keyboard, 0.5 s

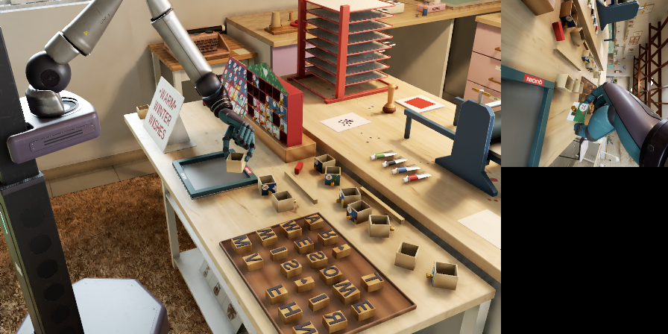R -57 680 1286, -15 73 -66, 98 0 -22, 25, tips 15 19 124, 15 73 125, 6 45 63, -10 43 56, -22 42 51. Base. Camera 788, -1 49 87, 100 3 0

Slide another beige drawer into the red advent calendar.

> a18 r5 w53 q20 x15
